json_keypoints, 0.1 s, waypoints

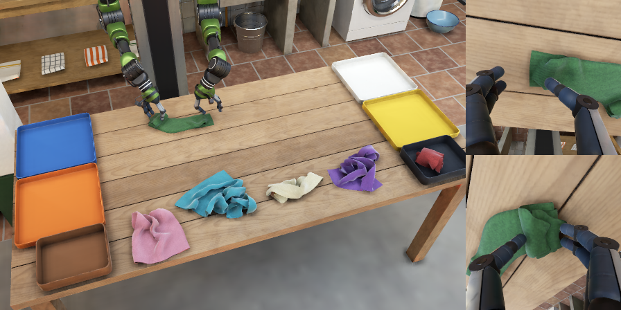R 473 -137 41, 8 6 -100, -79 -60 -10, 50, tips 0 -34 146, 12 33 147, -12 33 147. L 544 82 67, 0 0 -100, 3 -100 0, 57, tips 0 10 146, 12 -64 147, -12 -64 147. Base. Camera 1978 -250 1393, -64 20 -74, 31 95 0
{"right": {"points": [463.6, -143.7, 160.6, 500.9, -115.5, 44.7, 445.5, -157.9, 37.8], "thumb": [0.0, -34.3, 145.6], "index": [11.5, 32.6, 146.8], "middle": [-11.5, 33.2, 146.6]}, "left": {"points": [544.6, 82.0, 187.0, 545.7, 43.6, 66.9, 543.1, 120.9, 67.1], "thumb": [0.0, 10.4, 145.6], "index": [11.5, -64.3, 146.6], "middle": [-11.5, -63.8, 146.6]}, "base": [0.0, 0.0, 0.000]}

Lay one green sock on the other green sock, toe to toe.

{"right": {"points": [463.1, -142.9, 160.0, 501.2, -115.1, 44.1, 444.8, -158.0, 37.1], "thumb": [0.0, -34.8, 145.2], "index": [11.5, 33.3, 146.1], "middle": [-11.5, 33.8, 145.9]}, "left": {"points": [544.5, 81.4, 186.9, 545.6, 42.7, 66.9, 543.0, 120.5, 67.0], "thumb": [0.0, 10.7, 145.7], "index": [11.5, -63.6, 146.4], "middle": [-11.5, -64.2, 146.5]}, "base": [-0.1, -0.2, 0.000]}
